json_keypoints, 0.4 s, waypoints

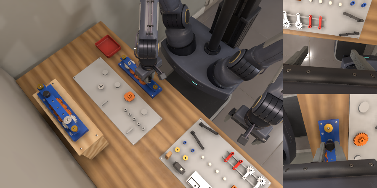R 390 -64 86, 0 0 -100, 100 -5 0, 23. L 342 355 170, 0 0 -100, 0 -100 0, 110. Base. Camera 722 279 990, -26 -32 -91, -71 70 -4
{"right": {"points": [390.6, -64.4, 206.5, 368.7, -62.9, 86.5, 411.7, -65.1, 86.4]}, "left": {"points": [342.5, 355.0, 289.6, 342.3, 289.9, 169.6, 342.3, 419.9, 169.5]}, "base": [0.0, 0.0, 0.000]}

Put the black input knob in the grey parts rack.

{"right": {"points": [390.5, -64.3, 208.5, 370.7, -63.2, 88.6, 409.1, -65.1, 88.4]}, "left": {"points": [342.4, 355.0, 289.5, 342.3, 289.9, 169.6, 342.3, 419.9, 169.5]}, "base": [0.1, 0.1, 0.000]}
